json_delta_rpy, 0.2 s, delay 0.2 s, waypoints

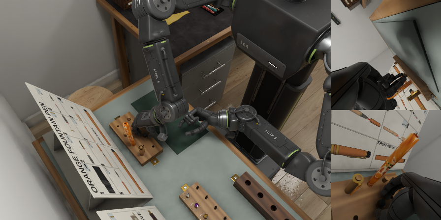R 516 -103 45, -1 1 -100, 53 -85 -1, 26, tips 13 20 104, 20 59 105, 5 59 105, -9 34 55, -18 33 49. L 413 -16 82, 99 -8 -14, 8 100 0, 14, tips 12 -20 104, 13 -58 105, 6 -36 62, -8 -34 55, -17 -33 50. Base. Camera 791 344 917, -37 -45 -81, -78 63 0

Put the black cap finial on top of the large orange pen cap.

{"right": {"position": {"x": -0.1, "y": -0.1, "z": -1.5}, "grip": 0.32, "thumb": {"thumb_x": 0.0, "thumb_y": 1.0, "thumb_z": 0.0}, "index": {"index_x": 0.0, "index_y": -1.6, "index_z": 0.0}, "middle": {"middle_x": 0.0, "middle_y": -1.4, "middle_z": 0.0}, "ring": {"ring_x": -0.1, "ring_y": 0.1, "ring_z": -0.8}, "little": {"little_x": 0.4, "little_y": 0.0, "little_z": -0.9}}, "left": {"position": {"x": -0.1, "y": 0.0, "z": 0.1}, "rotation": {"roll": 0.0, "pitch": -0.2, "yaw": -0.4}, "thumb": {"thumb_x": 0.1, "thumb_y": -0.4, "thumb_z": 0.1}, "index": {"index_x": -0.5, "index_y": 0.6, "index_z": 0.0}, "middle": {"middle_x": -0.1, "middle_y": -0.5, "middle_z": -0.9}, "ring": {"ring_x": -0.1, "ring_y": -0.2, "ring_z": -0.4}, "little": {"little_x": -0.3, "little_y": -0.6, "little_z": -0.8}}, "base": {"forward": 0.4, "left": -0.2, "turn_left": 0.0}}
